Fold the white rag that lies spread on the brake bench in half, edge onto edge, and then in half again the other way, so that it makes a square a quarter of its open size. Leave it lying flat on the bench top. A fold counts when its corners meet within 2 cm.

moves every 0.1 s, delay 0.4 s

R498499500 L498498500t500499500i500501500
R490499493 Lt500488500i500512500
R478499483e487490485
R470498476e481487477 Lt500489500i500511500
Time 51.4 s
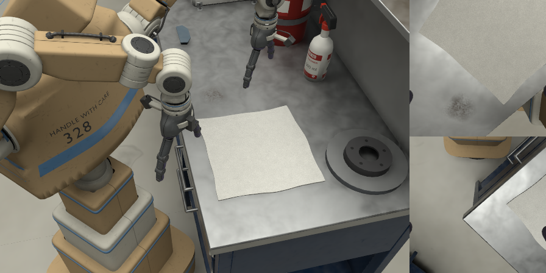C550 R486684394500600500555500584126t500426646i500574647e421605382 L539690476500600500446500416126t500575646i500426647e502613517

R469498475e481489475 Lt500493500i500511500
R468499475e481492474 Lt500494500i500511500
R469499476e482494474 Lt500495500i500511500
R477499482e487497481 L499499500t500494500i500511500
R488499492 Lt500493500i500511500
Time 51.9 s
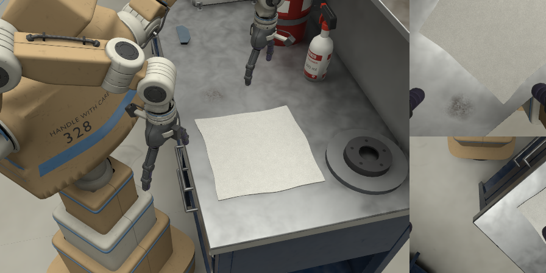C550 R476683386500600500555499584126t500426646i500574647e413600373 L539690476500600500446500416103t500560646i500441647e502613517

Lt500492500i500511500
Lt500492500i500511500
Lt500492500i500512500
R498499499 Lt500492500i500512500
Lt500493500i500512500
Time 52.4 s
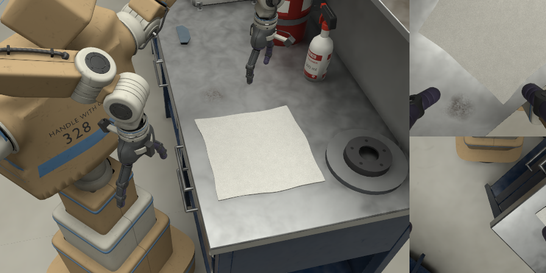C550 R467684378500600500555500584126t500426646i500574647e407598365 L539690476500600500446500416079t500551646i500456647e502613517

R497498498 L496497499t500489500i500506500
L496497499t500488500i500505500
R497498499 Lt500488500
Lt500496499i500508498
Lt500489496i500519493
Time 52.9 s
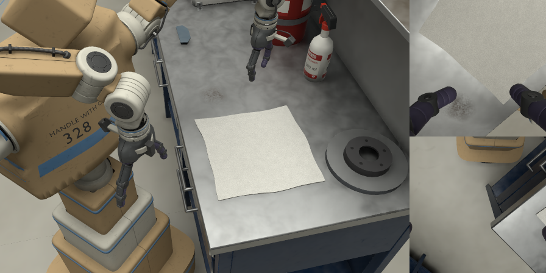C550 R467684378500600500555500584126t500426646i500574647e407598365 L539690476500600500446500416050t500539647i500473647e502613517

Lt500498500i500499500
L498498500t500499501
L499498502499498500500
L500499504498494499500
L501500507497490499500
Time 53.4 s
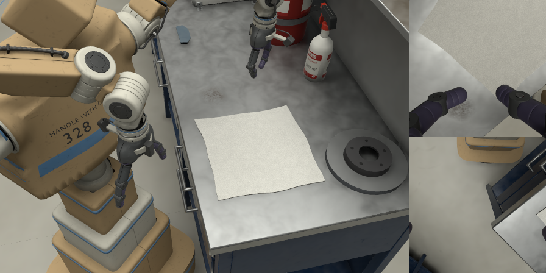C550 R466683378500600500555500584126t500426646i500574647e407597365 L538690476500600500446500416021t500524644i500486644e502613517

L502500510496487499500
L503501513495483499500
L503504515494479500500
L502506516493476501500
L501509515491473502500e496519528
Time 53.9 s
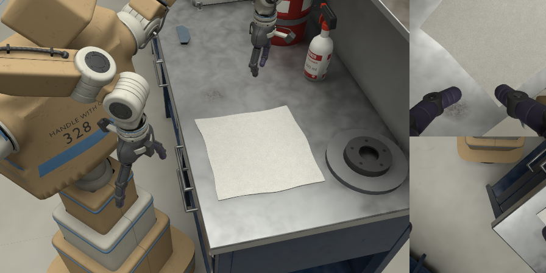C550 R466683378500600500555500584126t500426646i500574647e407597365 L539690478501600496455497411033t500525646i500476647e502614521

L500513514489470503500
L500515511489469505500
L498519507488467507500
L497522501486466509500e498543527
L495523493485467511500e499547522
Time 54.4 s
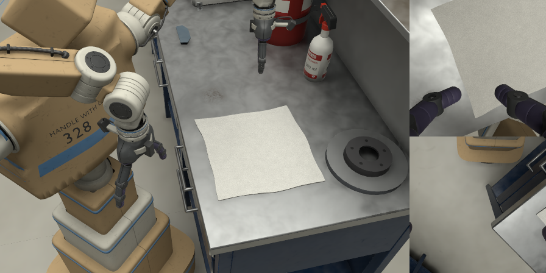C550 R466683378500600500555500584126t500426646i500574647e407597365 L541694486503598483497483402033t500525646i500476647e500623535

L493515480481472513500e500551517
L492493466476485509500e501548509
L491470457473499504500
L487462456474506503500e508535496
L479479459478506512500e512536490
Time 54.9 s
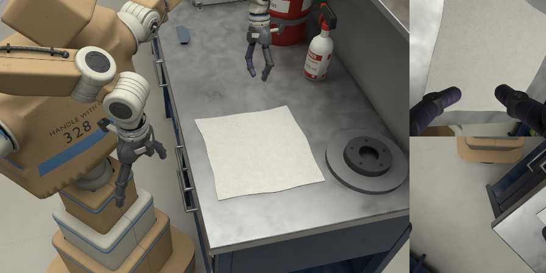C550 R466683378500600500555500584126t500426646i500574647e407597365 L541706486505591460557465426033t500525646i500476647e499645550

L472505466487505523500e514531485
L467519469493505529500e515526483
L465519470498506530500e517522478
L461516470501507530500e518518476
L460513471504509528500e519512473
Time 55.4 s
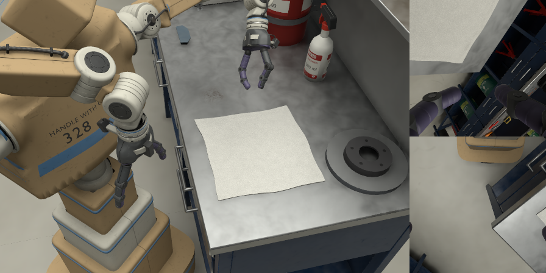C550 R466683378500600500555500584126t500426646i500574647e407598365 L533695463491566425567449446033t500525646i500476647e502667550

L461513468508508526500e522511467
L466514457515504524500e525510455
L470516449522500520500e527505444
L471517448527499515500e525495438
L470518454529498509500e521487438
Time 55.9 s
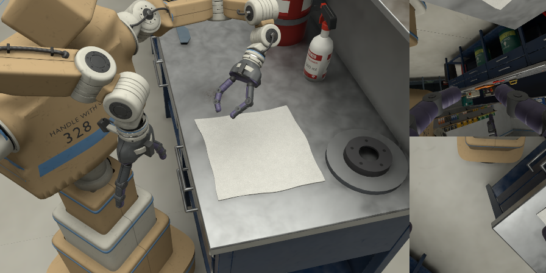C550 R466683378500600500555500584126t500426646i500574647e407597365 L513705447449549430577490437033t500525646i500476647e511678539

L473518462531496502500e515479439
L479519470531494496500e509471442
L485520476530492491500e502468445
L493519483527490487500e499467450
L502517488524488484500e494466456
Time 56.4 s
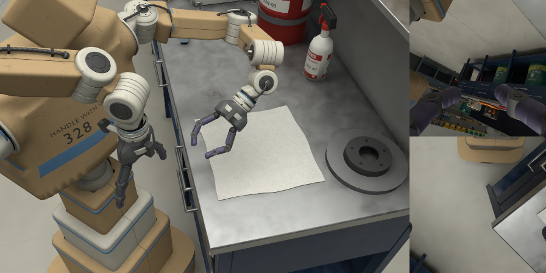C550 R466683378500600500555500584126t500426646i500574647e406597365 L497715421433558454573541445033t500525646i500476647e525678509

L510514492521487482500e489464460
L516511494518487480500e487465464
L519507497515487480500e485469469
L521503498512488481500e485474474
L522500499509489483500e485477478
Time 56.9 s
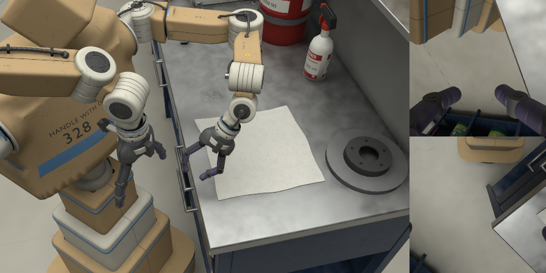C550 R466683378500600500555500584126t500426646i500574647e407597365 L495726412453586481588544483033t500525646i500476647e526661481

L521498500506490484500e486479483
L517496500504492487500e488484487
L512496500503494491500e491490490
L507497501502496494500e494494493
L503497501
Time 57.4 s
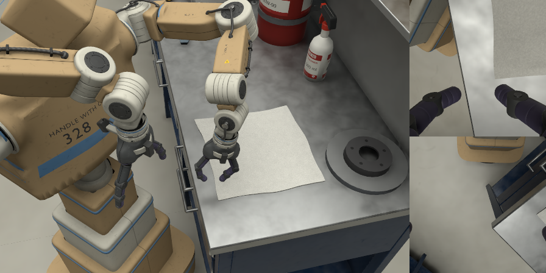C550 R466683378500600500555500584126t500426646i500574647e407597365 L507730411487599497598513512033t500525646i500476647e519645465

L500498500
hold
hold
hold
hold
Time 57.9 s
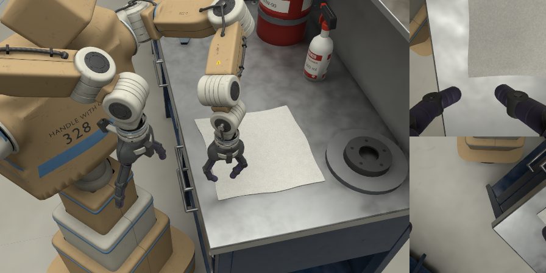C550 R466683378500600500555500584126t500426646i500574647e407597365 L513729411499600500598501521033t500525646i500476647e515640461

L499499502500500499500
hold
L499499501
L499499501
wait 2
L499510504
L499529510
R499499501 L499539513
L499535511
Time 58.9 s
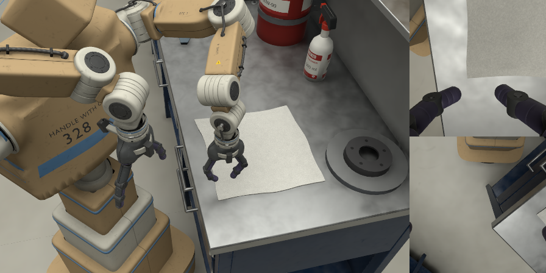C550 R466683378500600500555500584126t500426646i500574647e407597365 L513729411500600500598500521033t500525646i500476647e515640461

L499526508
L499516504499500500500
L498509502
L499504502
L499502501
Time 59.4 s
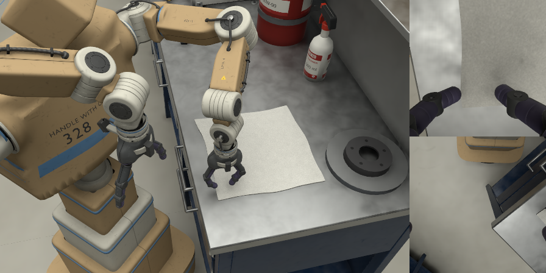C550 R466683378500600500555500584126t500426646i500574647e407597365 L513745416500600501598500520033t500525646i500476647e519649463

hold
hold
hold
hold
L498500501
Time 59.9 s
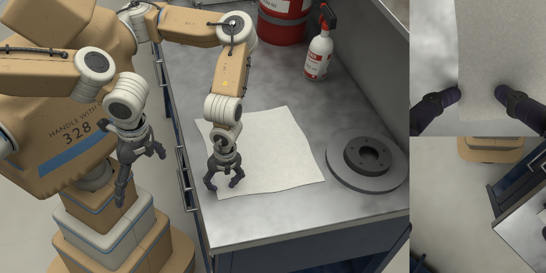C550 R466683378500600500555500584126t500426646i500574647e407597365 L513749416500600500598500521032t500525646i500476647e520652463

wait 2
L499500501t500495500i500505500
L500500501
L501501501t500495500i500505500
L501501501t500495500i500505500
L501500501t500496500i500505500
L502500501t500496500i500505500
L502500501t500496500i500505500
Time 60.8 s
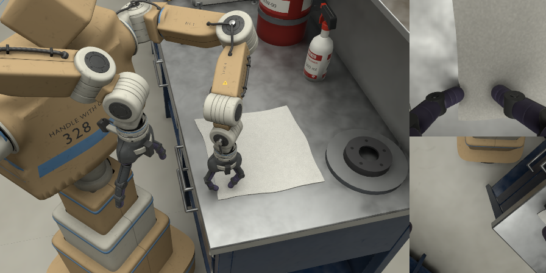C550 R466683378500600500555500584126t500426646i500574647e407597365 L514749416500600500598500520025t500521646i500479647e520652463

L501501501t500497501i500505500
L501500501t500497501i500505500
L502500501t500497501i500505500
L502501501t500496500i500505500
L502501501t500496501i500506500
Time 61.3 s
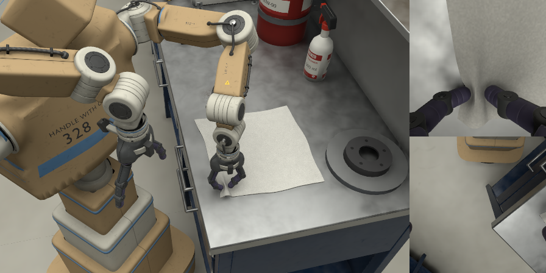C550 R466683378500600500555500584126t500426646i500574647e407597365 L516749417500600500598500521010t500514645i500487647e520652464

L502501501t500496500
Lt500496500i500502499
L500501501t500496498i500510496
Lt500490495i500519491
Lt500485492i500527486
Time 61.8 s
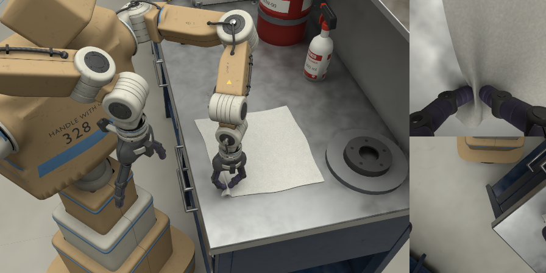C550 R466683378500600500555500584126t500426646i500574647e407597365 L517748417500600500598500520003t500509646i500489648e520652464

Lt500484492i500528486
Li500528486
L500497501
L505490505
L511482510
L516474514
L519468516
